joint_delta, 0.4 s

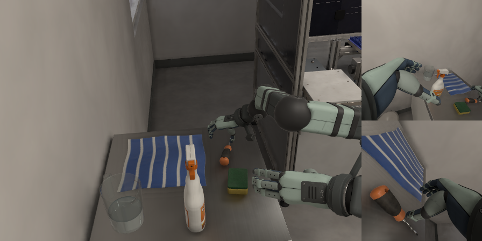R joints 107 -8 -73 105 -49 33 11, 503 -510 75, 12 -28 -95, 94 -29 20, 62, tips 13 2 105, 18 76 105, 3 77 105, -10 77 102. L joints 145 54 73 127 35 3 22, 451 38 377, 11 -86 -49, -99 -6 -11, 81, tips 13 10 103, 18 -89 104, 3 -89 105, -11 -90 102. Torso joints 714. Camera 622 546 838, 2 -84 -54, -100 3 -8

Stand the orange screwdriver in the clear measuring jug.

R494411515592516533521485t500512500i500491500m500494500r500496500 L500499500500500500500500
